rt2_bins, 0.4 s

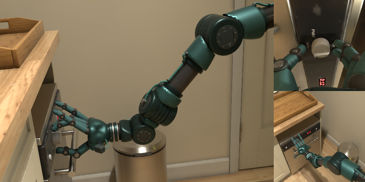R 92 -933 644, 0 -100 -1, 1 -1 100, 58, tips 0 -39 144, 35 101 130, 12 37 147, -12 38 147, -35 100 132. Camera 1041 -790 1113, -94 10 -34, 12 99 -6

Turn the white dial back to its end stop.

0 127 130 129 128 128 128 134 128 128 128 128 129 127 128 128 128 128 128 128 128 128 128
